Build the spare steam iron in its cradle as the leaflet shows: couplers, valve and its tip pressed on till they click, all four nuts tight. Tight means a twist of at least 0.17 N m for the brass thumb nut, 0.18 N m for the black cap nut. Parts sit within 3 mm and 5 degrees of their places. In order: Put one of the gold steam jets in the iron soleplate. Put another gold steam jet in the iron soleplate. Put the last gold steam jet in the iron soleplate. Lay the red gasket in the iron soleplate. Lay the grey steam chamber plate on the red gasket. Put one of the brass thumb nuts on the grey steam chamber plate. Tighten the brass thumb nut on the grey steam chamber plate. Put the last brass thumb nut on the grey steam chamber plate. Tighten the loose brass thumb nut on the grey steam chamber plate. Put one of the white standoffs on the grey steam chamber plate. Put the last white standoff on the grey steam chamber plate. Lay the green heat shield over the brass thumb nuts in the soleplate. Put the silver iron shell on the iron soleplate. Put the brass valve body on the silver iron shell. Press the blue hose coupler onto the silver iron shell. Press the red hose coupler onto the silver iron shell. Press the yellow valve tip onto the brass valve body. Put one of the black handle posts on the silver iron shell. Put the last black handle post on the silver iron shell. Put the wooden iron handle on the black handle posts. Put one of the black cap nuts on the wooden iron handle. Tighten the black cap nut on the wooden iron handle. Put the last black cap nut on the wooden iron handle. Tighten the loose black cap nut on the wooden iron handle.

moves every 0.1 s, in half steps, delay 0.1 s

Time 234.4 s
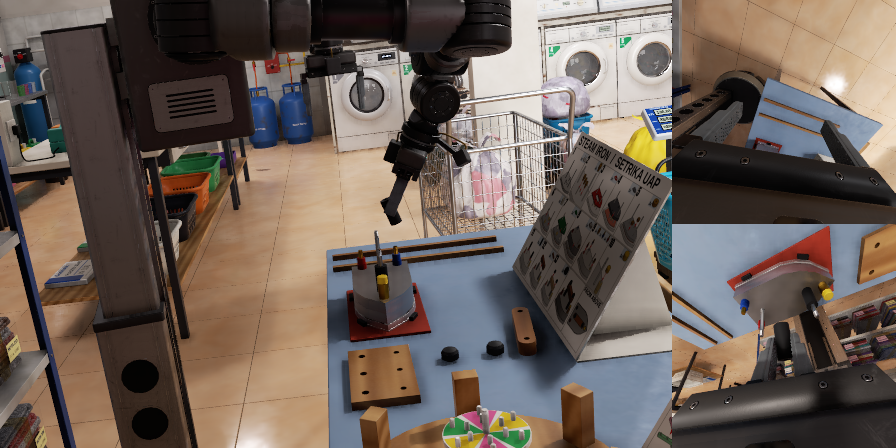C516 R510590593455589510479500402020e544507529 L490559699500600500599500517110e449475740

R481476528506536519500
R483476527509538518500
R485474528509538518500
R485474528510538519500
R485476528511536517500
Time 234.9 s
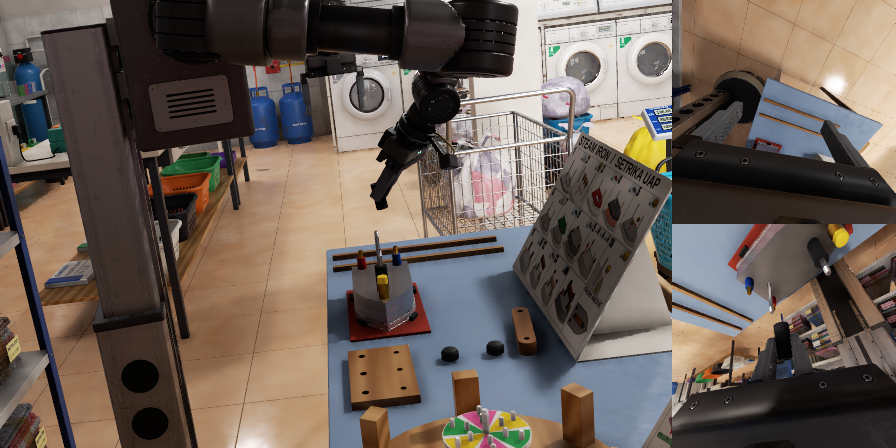C516 R506584600448580530450500414020e543514519 L490559699500600500599500517110e449475740

R487478525510534515500
R489482521510528512500
R492486516507520508500
R494490511506514505500
Re498502490
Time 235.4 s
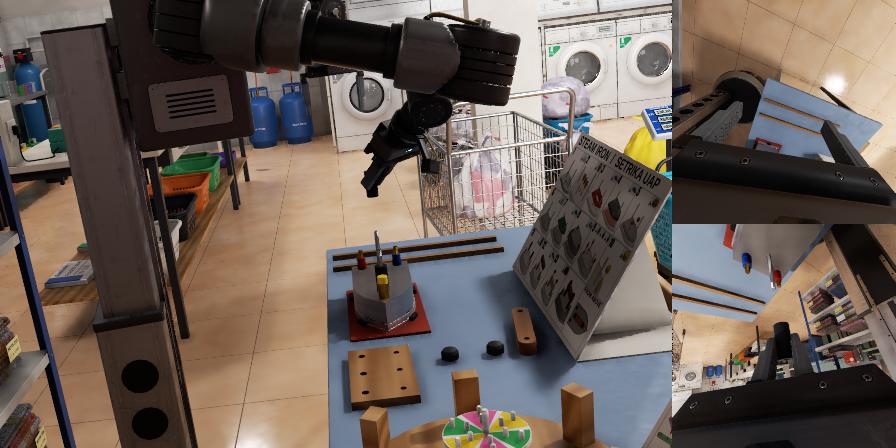C516 R503580605450572548431500428020e541521511 L490559699500600500599500517110e449475740

R499498502
hold
hold
hold
R500510500
R500524500
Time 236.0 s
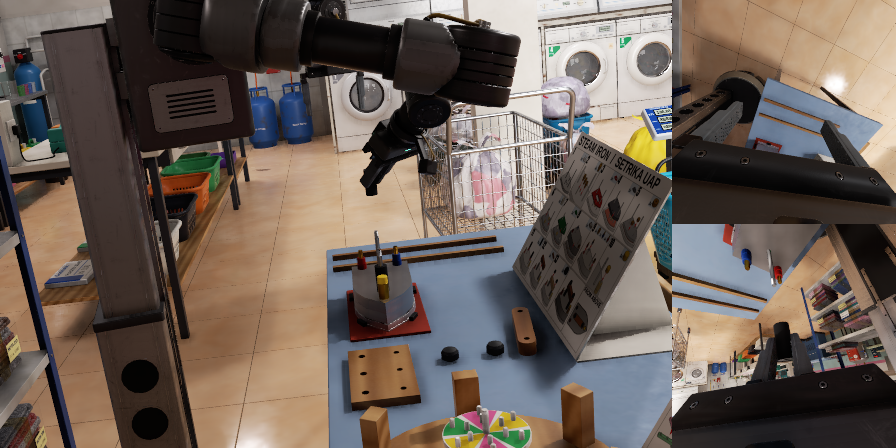C516 R503579606450571550429500429020e541522509 L490559699500600500599500517110e449475740

R500546500
R500560500
R500564500
R502554501
R500540500
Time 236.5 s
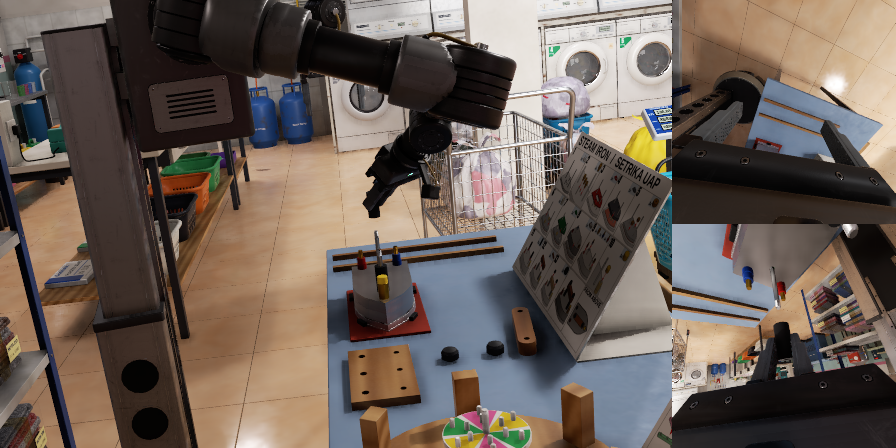C516 R503592606450570550430500429020e538528510 L490559699500600500599500517110e449475740

R498526499
R498512499
hold
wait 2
R501502498500500500490
R501506498
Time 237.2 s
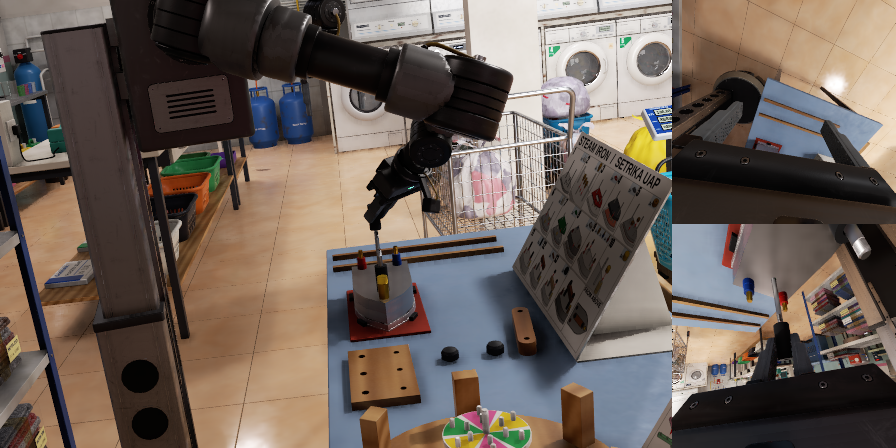C516 R503596606450571550429500429020e537532511 L490559699500600500599500517110e449475740

R500510500
R498512499
R498510499
hold
hold
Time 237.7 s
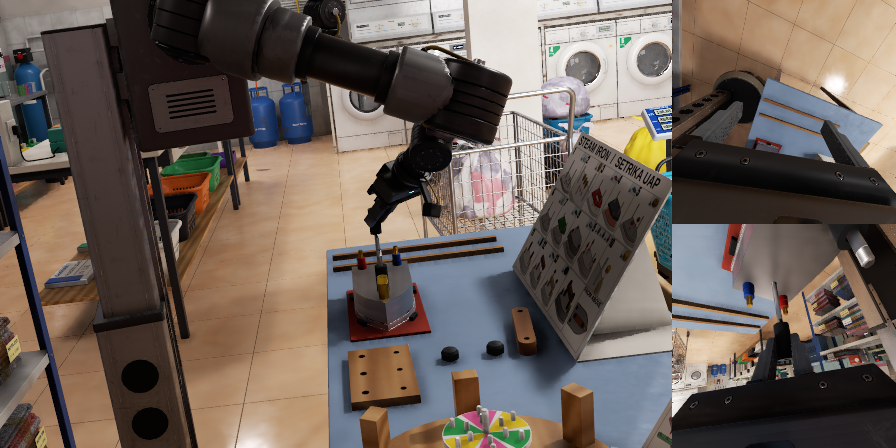C516 R503598606450571550429500429019e537533511 L490559699500600500599500517110e449475740

hold
R500512500
R499526502
R499546502
R500556500e490524511
R500560500
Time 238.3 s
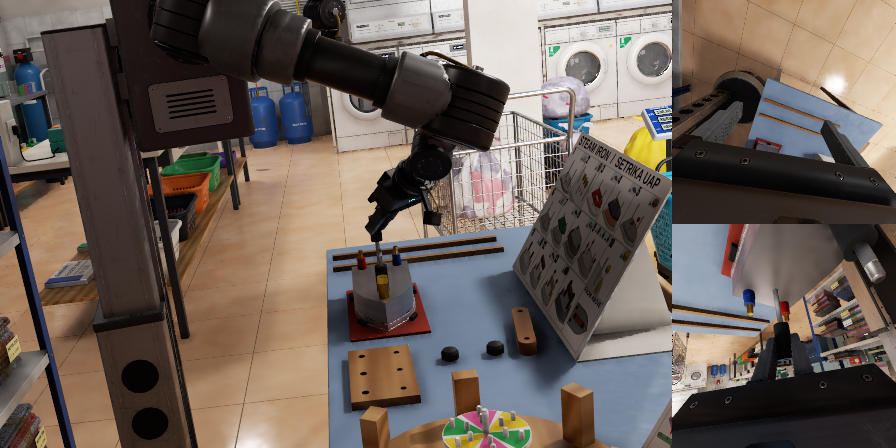C516 R503603606450571550429500429019e536536512 L490559699500600500599500517110e449475740

R501552498
R499540497
R499530497
R498522499
R500518500
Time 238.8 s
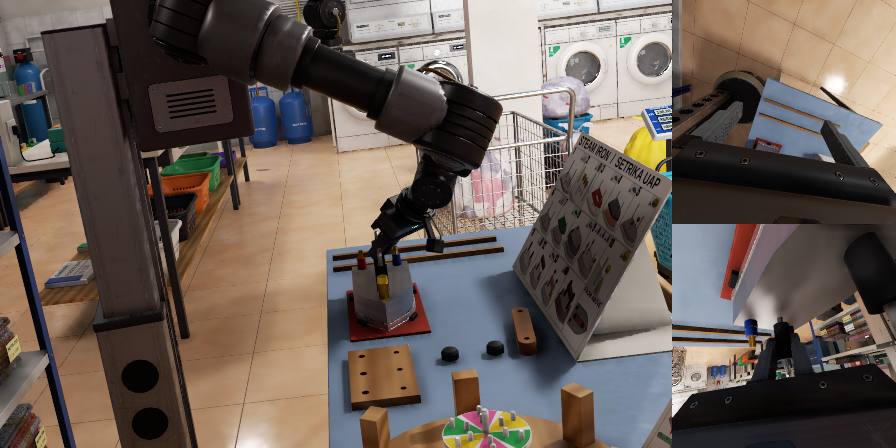C516 R503615606450571550429500429019e533541514 L490559699500600500599500517110e449475740

R500510500
hold
hold
R500500500
hold
hold
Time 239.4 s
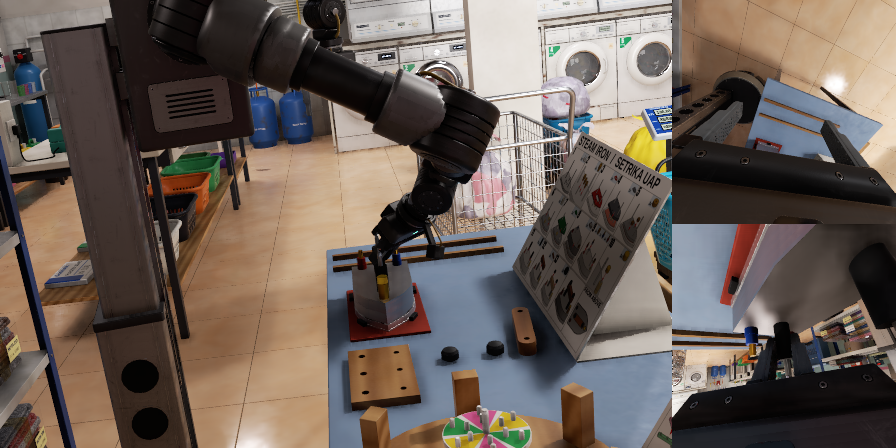C516 R503617606450570550429500429019e533542514 L490559699500600500599500517110e449475740

hold
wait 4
R500500500500500500514
R500500500500500500510
hold
hold
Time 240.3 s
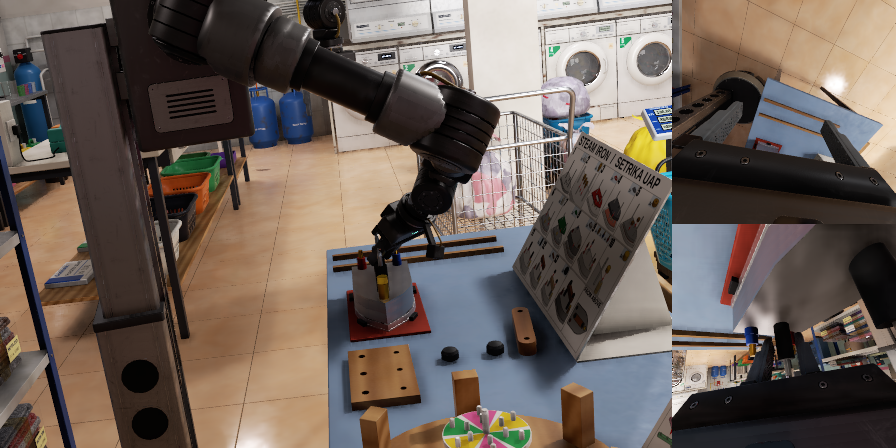C516 R503617606450571550429500429029e533542514 L490559699500600500599500517110e449475740

R500496500
R498484499
R502466496498502499500
R507436490496504498500
R516416482496508495500
R536416467491514491500
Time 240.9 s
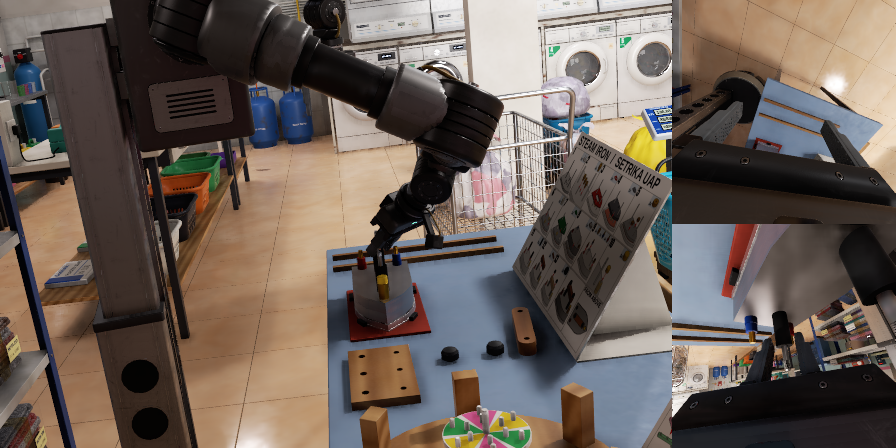C516 R503611605451571550428500430029e534539512 L490559699500600500599500517110e449475740

R550436452486520488517
R566462440482526486500
R569486432481528485500
R571502429478530486500e503460456
R571510429477530488500
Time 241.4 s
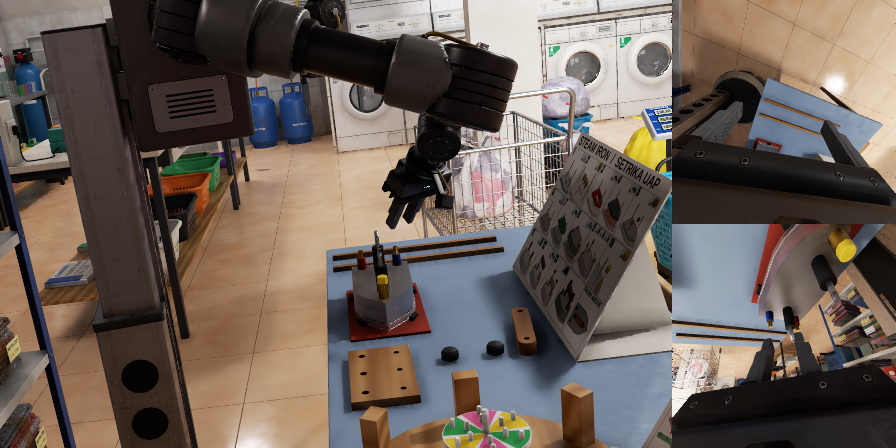C516 R516597593468581548417500444029e537527499 L490559699500600500599500517110e449475740

R569516432477530488500
R567522433474530489500
R565528432474530489500
R565534432473530491500
R562540433474530493500
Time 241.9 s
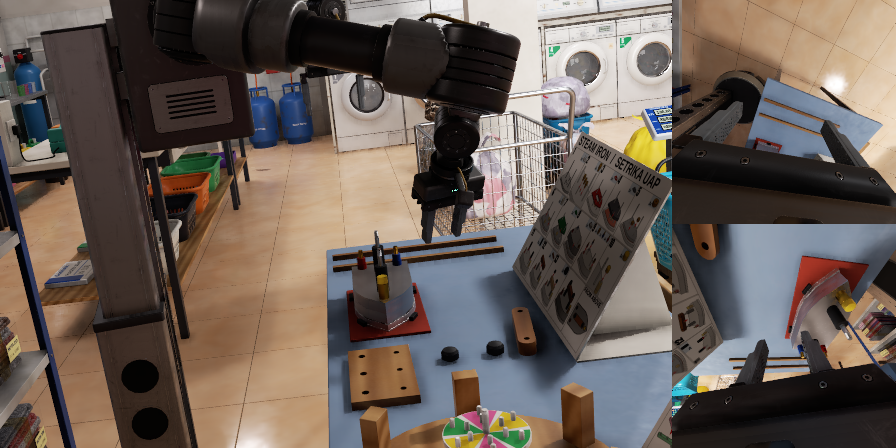C516 R533601576488592536405500468046e537521492 L490559699500600500599500517110e449475740

R561542435474530493500
R562544433473532495500e505494512
R560542437472530497500e507496517
R558542436472530497500e507500522
R555544438474528498500
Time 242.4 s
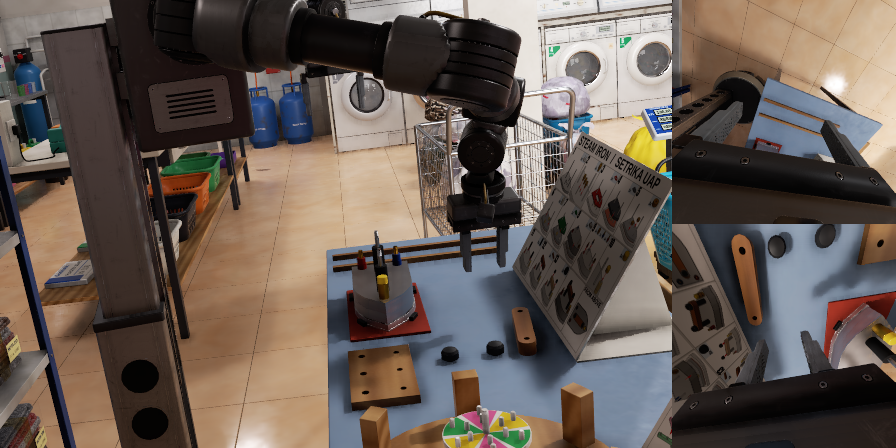C516 R548611560498599517400499493046e537520493 L490559699500600500599500517110e449475740

R546540447478524500500
R536538458484520501500
R520532474489512499500
R511526488
R504514497498500499500
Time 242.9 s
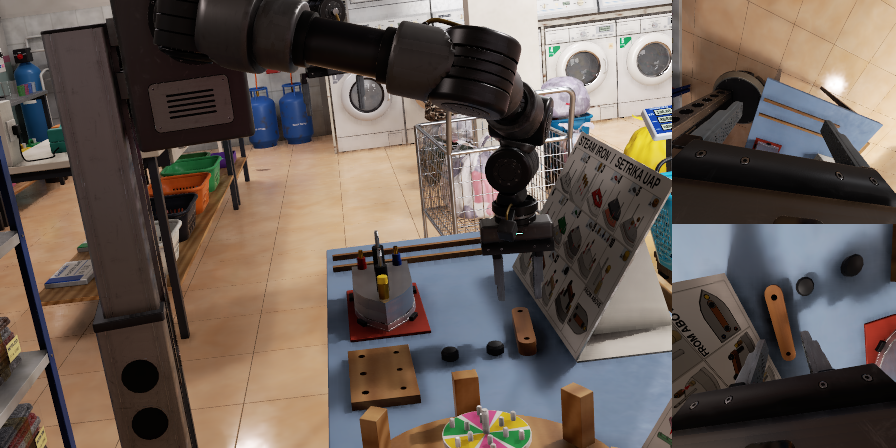C516 R558621547500600500401500512046e538523498 L490559699500600500599500517110e449475740

hold
hold
R500502500
R500516500
R501532503
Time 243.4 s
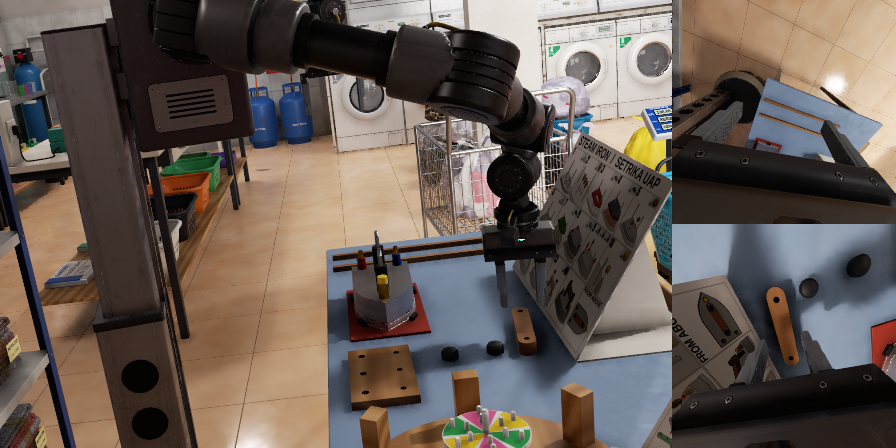C516 R559623547500600500401500512046e538524499 L490559699500600500599500517110e449475740

R500548504
R502554505
R501548503
R500534500
R500518500
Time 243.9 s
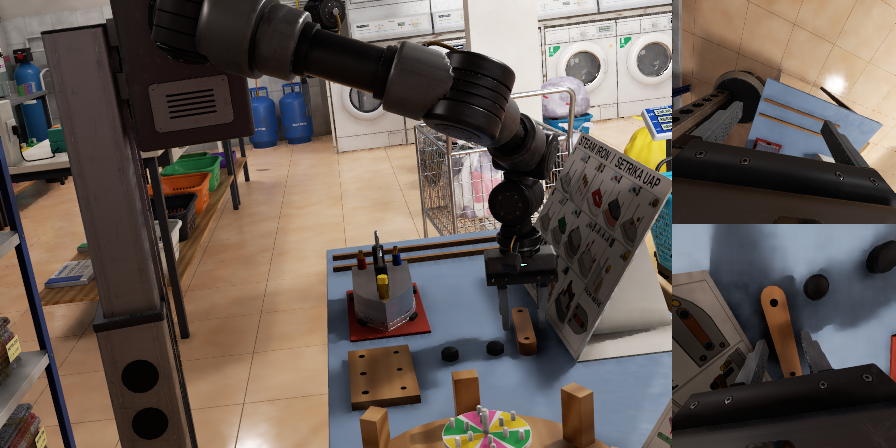C516 R559635548500600499401500512046e536531503 L490559699500600500599500517110e449475740

hold
R500500500
R500500500500500500470
R500500500
hold
hold
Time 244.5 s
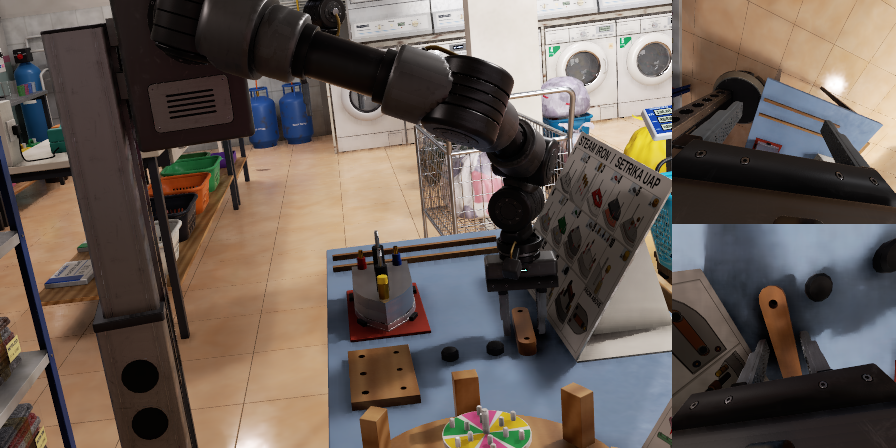C516 R559636548500600500401500512036e536532504 L490559699500600500599500517110e449475740

hold
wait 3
R500484500
R498466499
R494434503
R481414510e516446483
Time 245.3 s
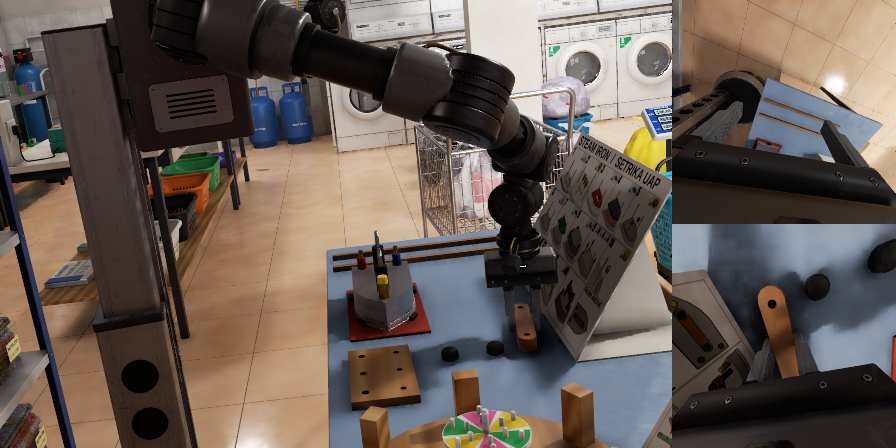C516 R559633548500600500401500512027e536530502 L490559699500600500599500517110e449475740

R464406526499498502500e515448490
R445416541499496502500e516454508
R427432557499496502500e518458530
R416448565499494502500e522452552
R411462571499494502500e522456570
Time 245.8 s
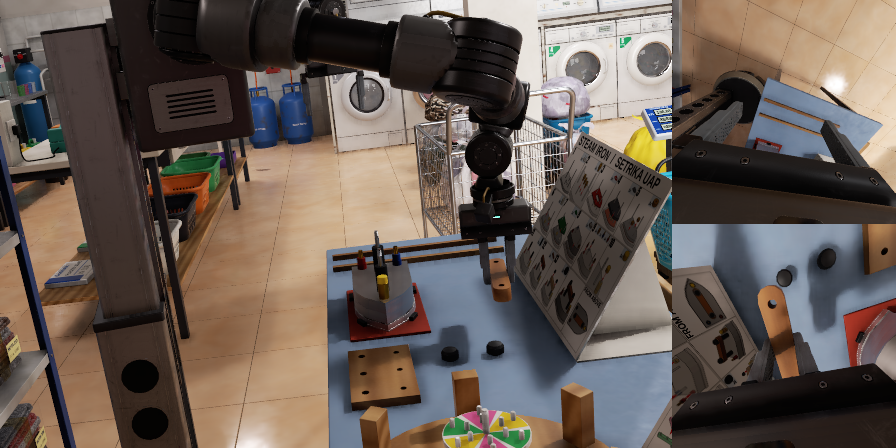C516 R549613555501600500401501510027e540519502 L490559699500600500599500517110e449475740

R413468572499494502500e518462582
R413470572500494500500e514464589
R413468572500494500500e509472591
R410468573501494503500e502462607
R408468572499494502500e497468609
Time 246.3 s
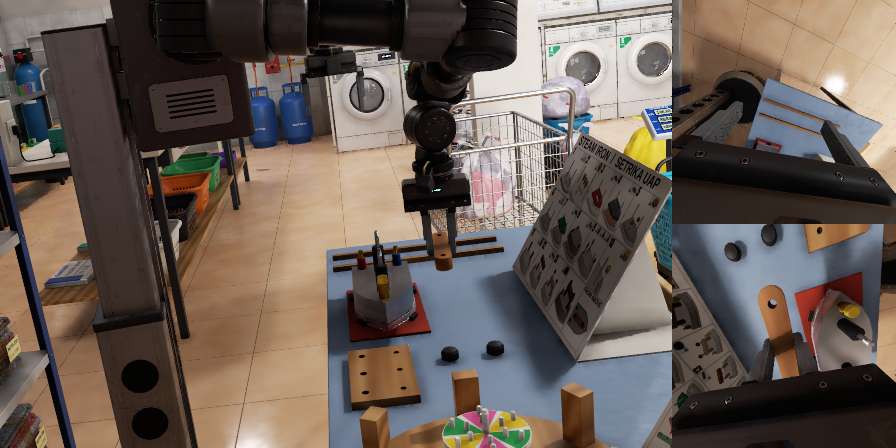C516 R528605573501600499400501505027e544510521 L490559699500600500599500517110e449475740

R410470568500494500500e489472612
R416474562500494500500e482470608
R432480548e483466588
R448488534
R469502520499498502500
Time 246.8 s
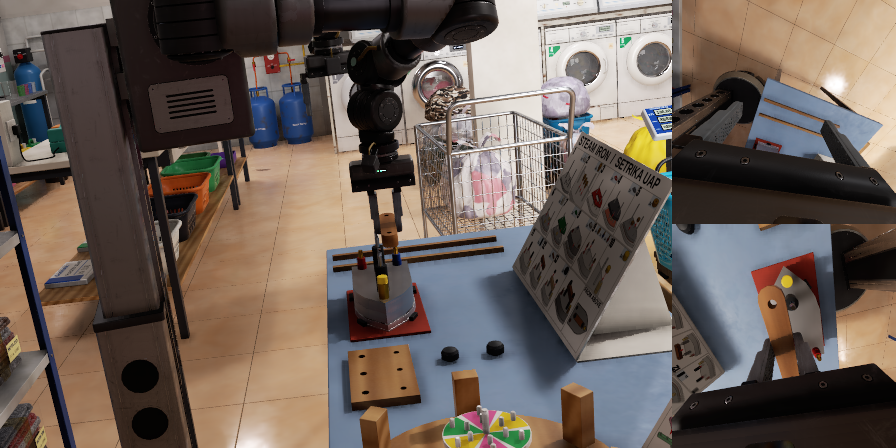C516 R508598589501600499400501501027e542502548 L490559699500600500599500517110e449475740

R485512510
R496512503
hold
hold
hold
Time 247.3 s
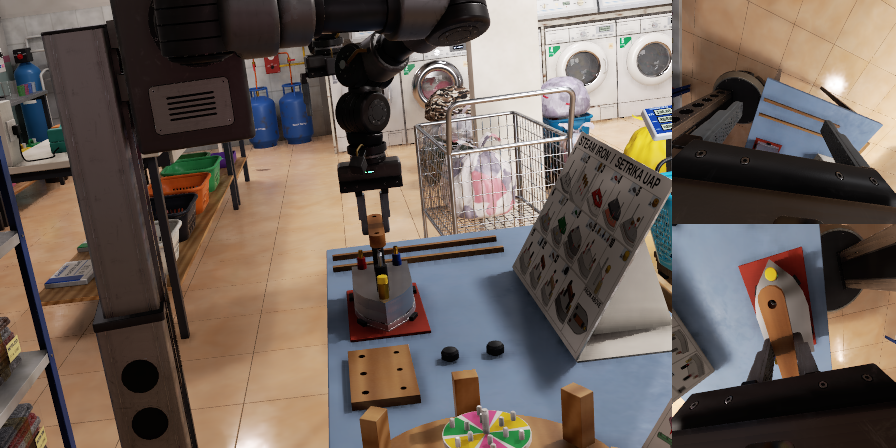C516 R504600592500600499400500500027e540503553 L490559699500600500599500517110e449475740

R498502499503500499500
R501508498
R501512498
R501512498
R500510500
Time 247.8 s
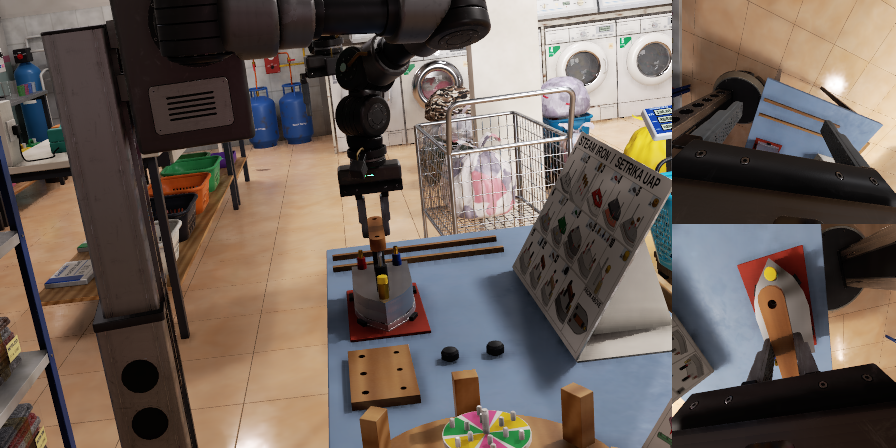C516 R504601592500600500400500500027e540504552 L490559699500600500599500517110e449475740

R500510500
R500510500
R500512500
R500512500
R500512500
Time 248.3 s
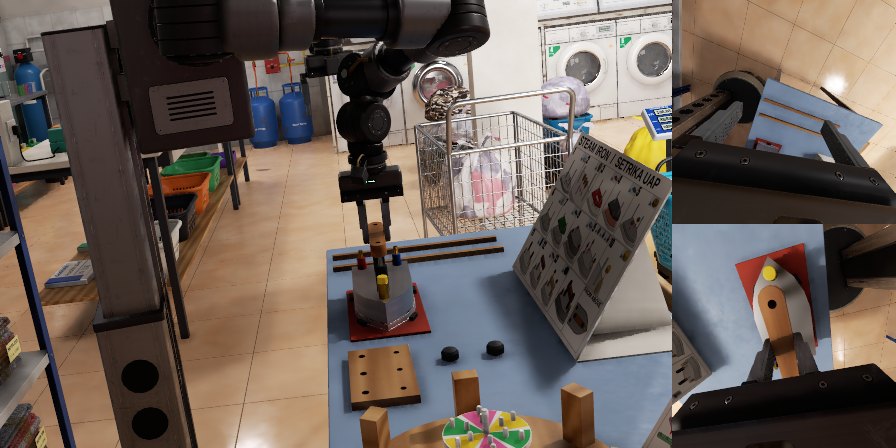C516 R504604592500600500400500500027e540507552 L490559699500600500599500517110e449475740

R500512500
R500514500
R501516498
R499516497
R499512497
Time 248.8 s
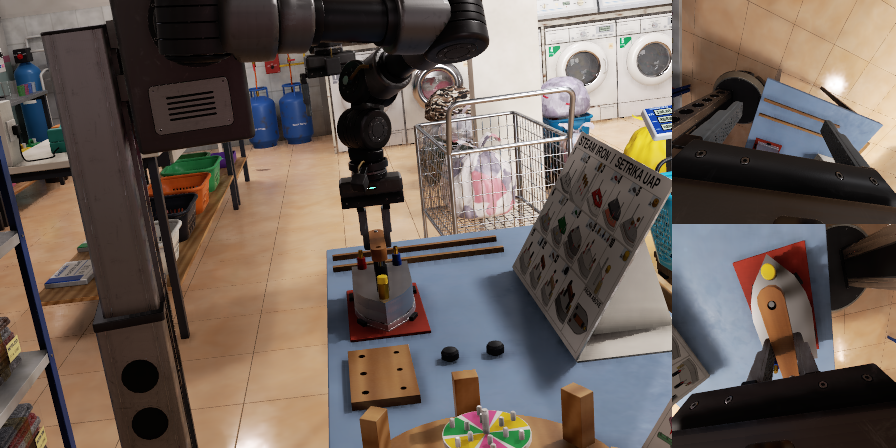C516 R504607592500600500400500500027e540510552 L490559699500600500599500517110e449475740

R499510497500500500500
R501510498
R501512498
R500512496
R501510498
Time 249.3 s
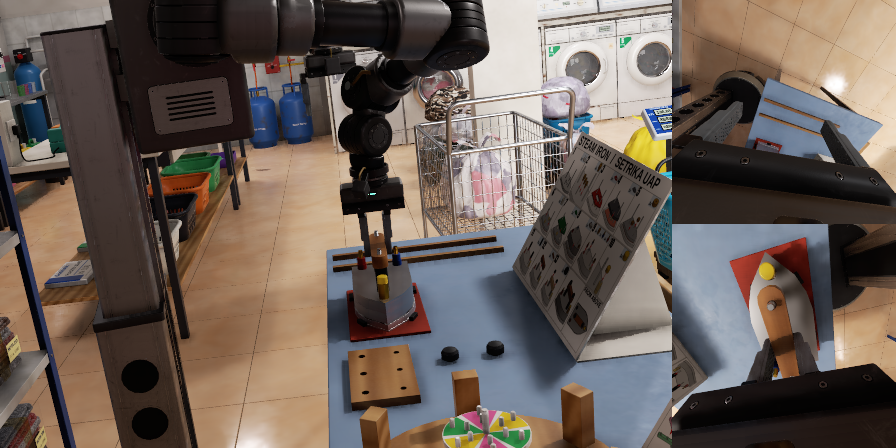C516 R504609592500600501400500500027e540512551 L490559699500600500599500517110e449475740

R500500500500500500500
hold
hold
hold
hold
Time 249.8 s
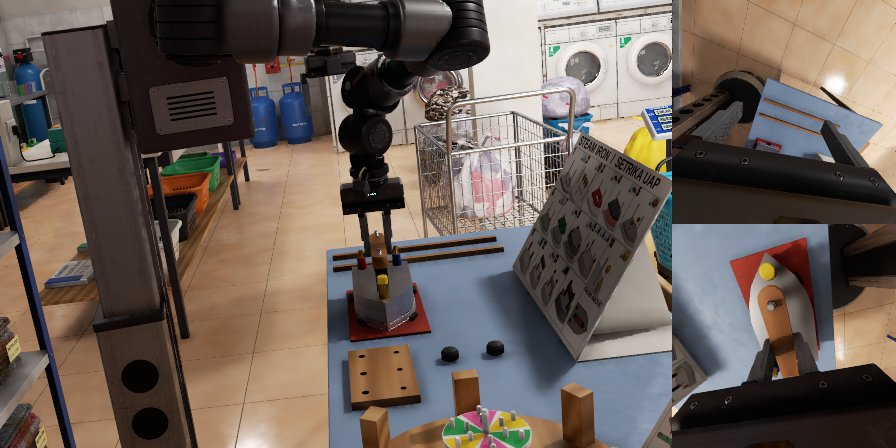C516 R504609592500600501400500500027e540512551 L490559699500600500599500517110e449475740

hold
R500500500497500501514
R501500498497500501509
hold
hold
R500494500
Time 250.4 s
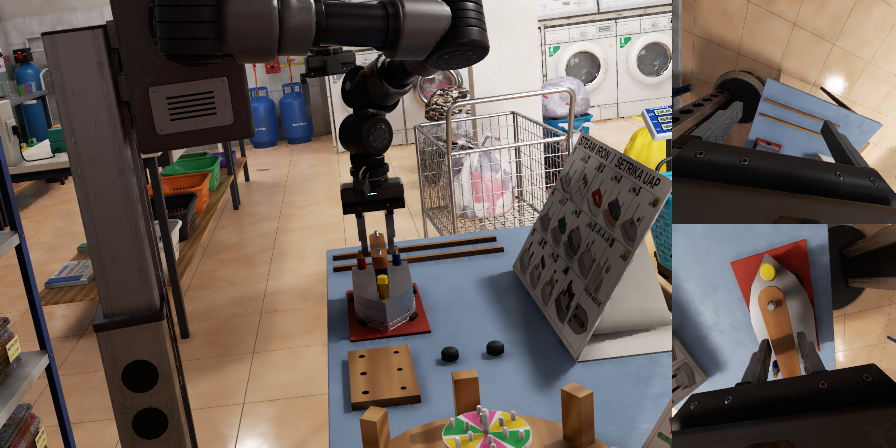C516 R504609592500600500400500500036e539512551 L490559699500600500599500517110e449475740

R498480499
R504462493500498500500
R512448477500494500500
R523448456500490500510
R534464432500484500500
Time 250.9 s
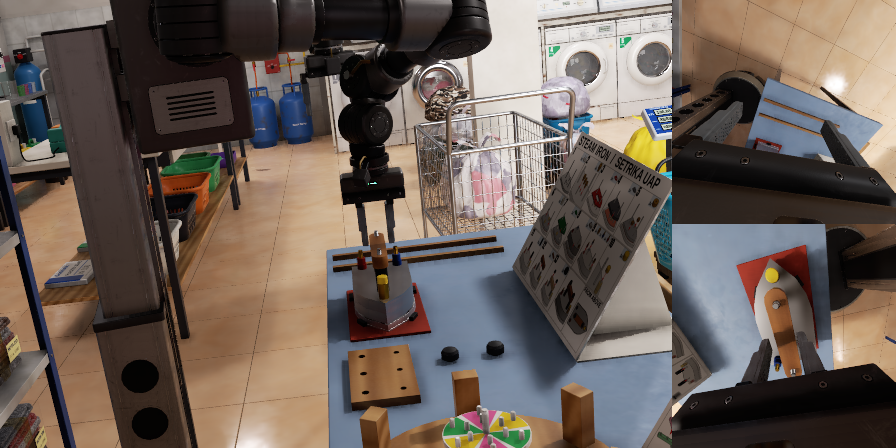C516 R504603590500600500400500498036e541507550 L490559699500600500599500517110e449475740

R542488411500480500500
R546510400500476500500e516496388
R545526402500474500500e509506387
R540542406498474499500
R538554409498474499500
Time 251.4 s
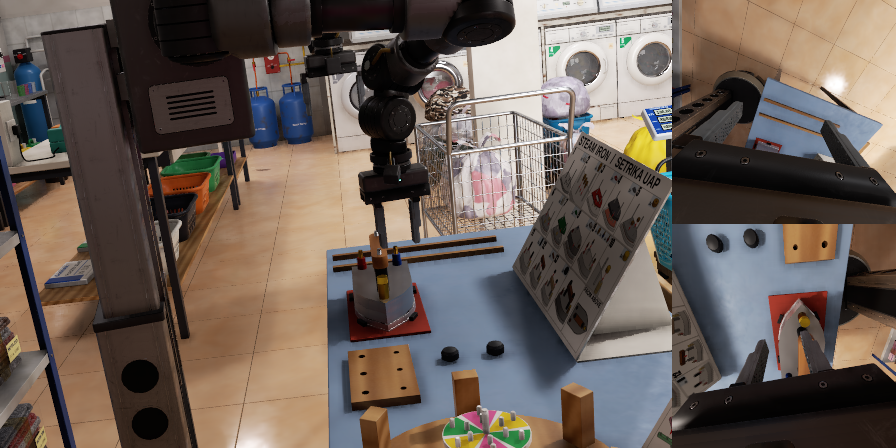C516 R514601569500600501402500481046e545502526 L490559699500600500599500517110e449475740

R536560410498476499500
R536564406500476500500
R536566406500474500500
R535564412500476500500e466544401
R528556424498480499500e467540417
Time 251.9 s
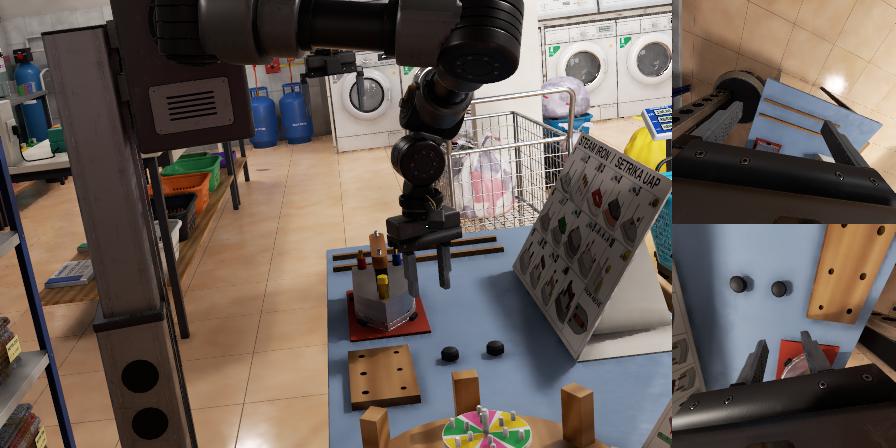C516 R523616547500600500408500461046e541512499 L490559699500600500599500517110e449475740

R519548442498484499500
R510536469
R502526488501496498500
hold
hold
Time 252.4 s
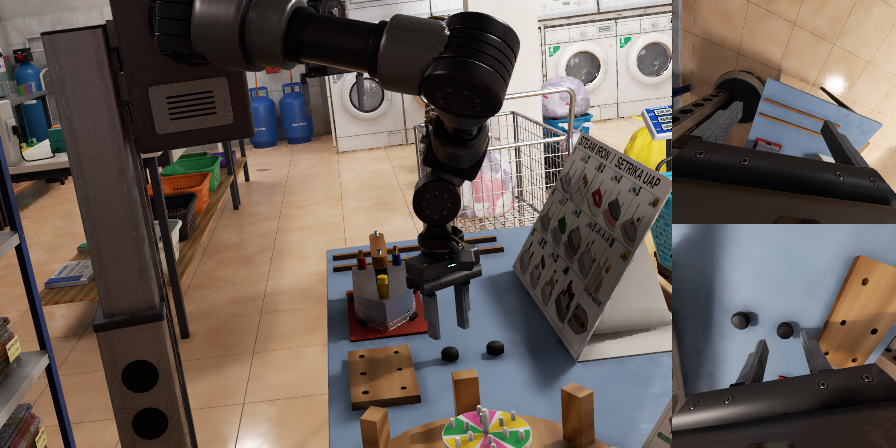C516 R527627535500600499413500450046e535519487 L490559699500600500599500517110e449475740

hold
R500510500
R498522499
R498536499
R500542500
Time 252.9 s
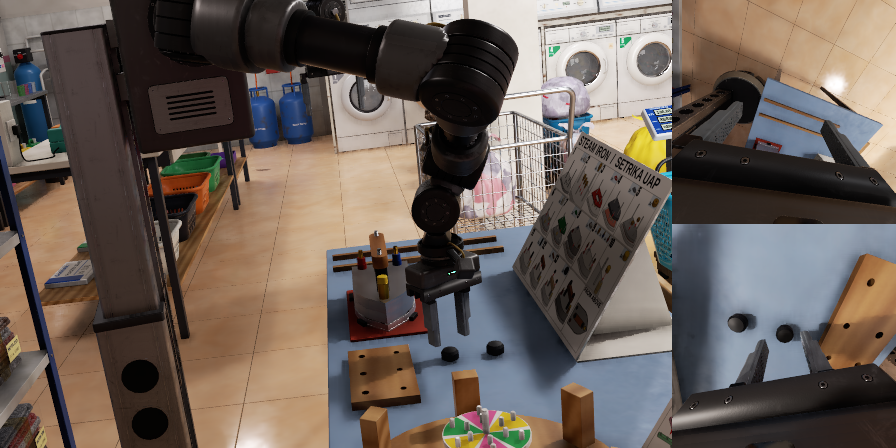C516 R527630534501600499413500450046e534521487 L490559699500600500599500517110e449475740

R500536500
R498524499
R498512499
hold
hold
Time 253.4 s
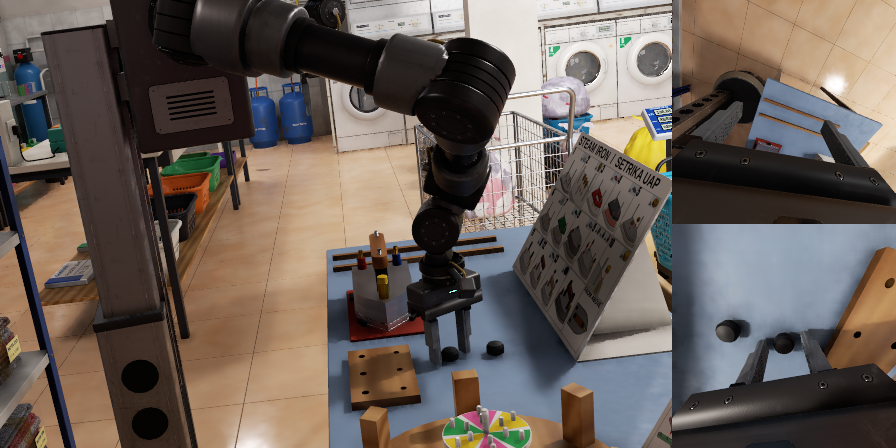C516 R526637534501600499413500450046e533526488 L490559699500600500599500517110e449475740

R500500500500500500475
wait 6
R500500500500500500493
hold
hold
hold
hold
R500482500
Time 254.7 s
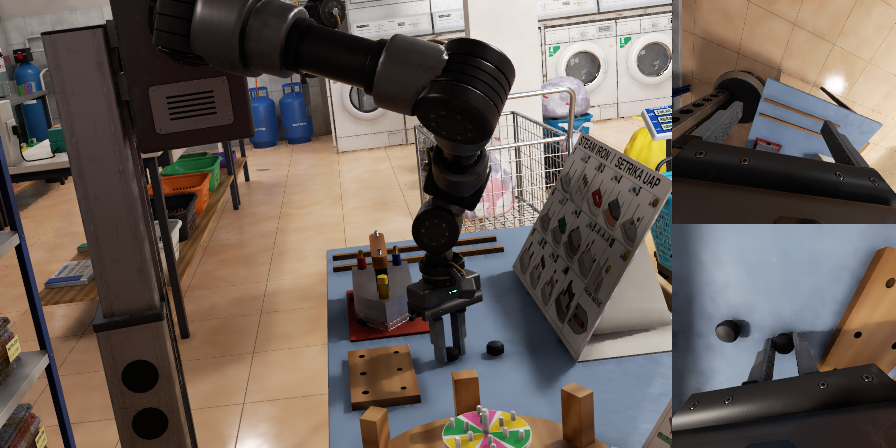C516 R526637534501600499413500450026e533527488 L490559699500600500599500517110e449475740

R499462502
R497428514500504500500e518450505
R491406529500508500500e525438517
R486398552499512502500e531438544
R477404569499516502500e534442568
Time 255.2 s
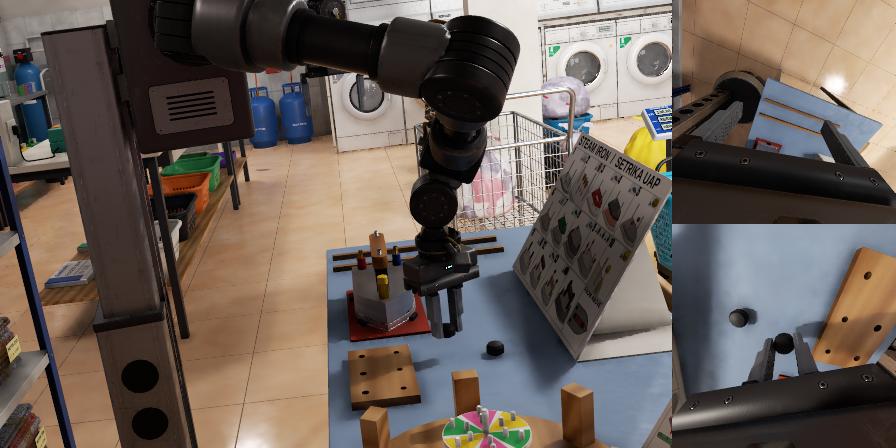C516 R526624537501600500412501452026e536518488 L490559699500600500599500517110e449475740

R472414584499520502500
R467422593499522502500
R465434601499522502500
R464444603500522500500
R464454608500522500500
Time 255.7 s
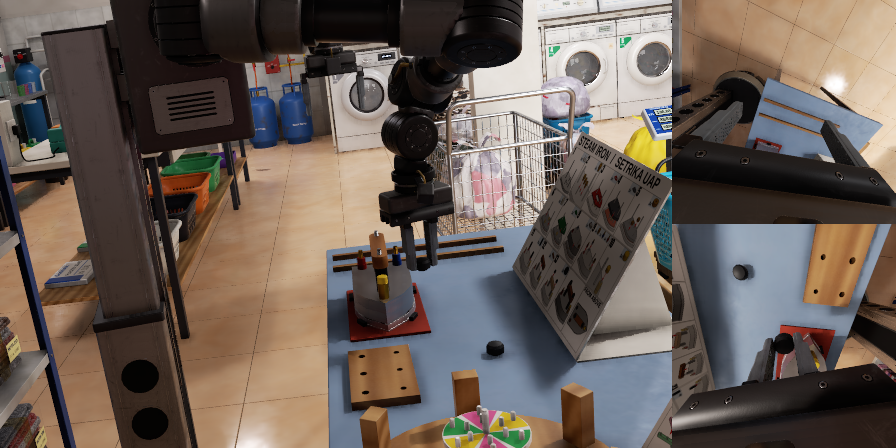C516 R519604557500600499405500467026e544506510 L490559699500600500599500517110e449475740

R463462614500524500500e499466635
R460476615500524500500e489458641
R458486614500522500500e479468636
R460494610500522500500
R462500607500522500500
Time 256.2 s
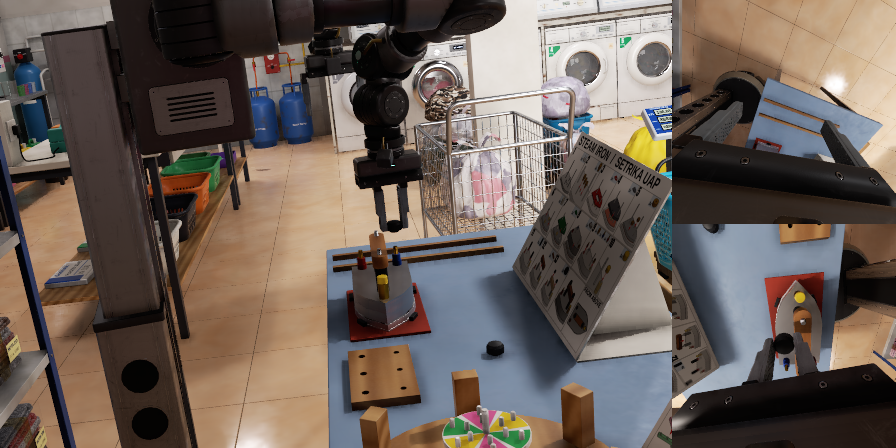C516 R510596585500600499401500486026e543498543 L490559699500600500599500517110e449475740

R470508588502518501500
R479516566502512501500
R489522539
R493524517500502500500
R498518504
